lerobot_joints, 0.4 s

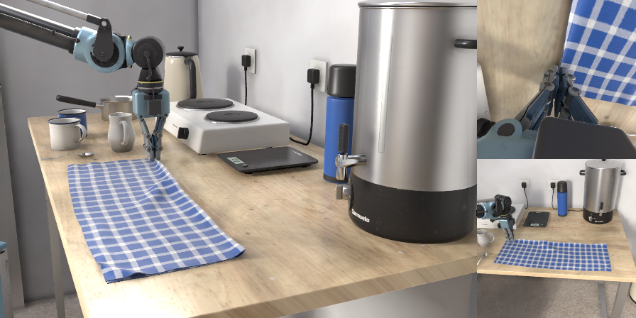R joints -25 12 108 0 89 72, 823 259 907, 0 0 -100, -74 -68 0, 2. Camera 1556 -954 1273, -36 89 -26, 93 38 0
{"j1.pos": -24.7, "j2.pos": 11.6, "j3.pos": 108.2, "j4.pos": -0.2, "j5.pos": 89.4, "j6.pos": 72.2, "grip.pos": 2}

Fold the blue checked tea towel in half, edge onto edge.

{"j1.pos": -25.2, "j2.pos": 11.7, "j3.pos": 108.3, "j4.pos": 0.2, "j5.pos": 89.1, "j6.pos": 73.2, "grip.pos": 0}
